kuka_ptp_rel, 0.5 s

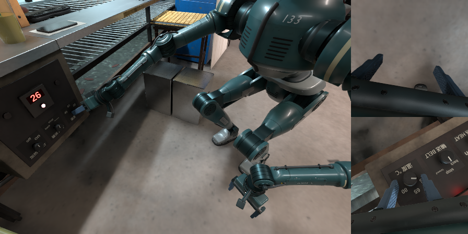R joints 66 23 -89 39 13 -39 -68, 750 -351 441, 78 -38 -50, 58 74 34, 49. L joints 0 44 -39 102 34 -73 37, 295 274 240, 0 0 -100, 0 -100 0, 110. Torso joints 6. Camera 671 345 935, -38 -62 -68, -86 51 3

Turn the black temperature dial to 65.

R: PTP_REL {A1 0.06, A2 -4.04, A3 0.29, A4 -9.49, A5 2.61, A6 5.67, A7 -3.45}
